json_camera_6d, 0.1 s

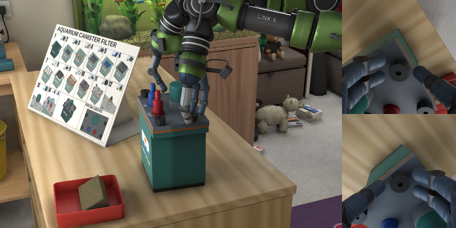R 5 -72 1313, 12 94 31, 93 0 -37, 33, tips 0 -26 145, 12 25 146, -12 24 147. L 50 -3 1157, 2 85 52, -38 49 -78, 34, tips 0 27 145, 12 -25 147, -12 -24 146. Base. Camera 672, -2 -92 -40
{"right": {"position": [0.005, -0.072, 1.313], "rotation": [0.348, -0.336, 0.875, 0.930, 0.002, -0.368], "gripper": 0.033, "thumb": [0.000, -0.026, 0.145], "index": [0.012, 0.025, 0.146], "middle": [-0.012, 0.024, 0.147]}, "left": {"position": [0.050, -0.003, 1.157], "rotation": [0.923, 0.183, -0.339, -0.385, 0.489, -0.783], "gripper": 0.034, "thumb": [0.000, 0.027, 0.145], "index": [0.012, -0.025, 0.147], "middle": [-0.012, -0.024, 0.146]}, "base": [0.000, 0.000, 0.000]}

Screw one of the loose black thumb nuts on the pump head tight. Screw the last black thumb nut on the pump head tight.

{"right": {"position": [0.003, -0.072, 1.314], "rotation": [-0.046, -0.356, 0.933, 0.989, -0.150, -0.008], "gripper": 0.033, "thumb": [0.000, -0.025, 0.145], "index": [0.012, 0.025, 0.146], "middle": [-0.012, 0.025, 0.147]}, "left": {"position": [0.048, -0.004, 1.156], "rotation": [0.999, 0.021, 0.027, 0.012, 0.508, -0.861], "gripper": 0.034, "thumb": [0.000, 0.027, 0.145], "index": [0.012, -0.025, 0.147], "middle": [-0.012, -0.024, 0.146]}, "base": [0.000, 0.000, 0.000]}
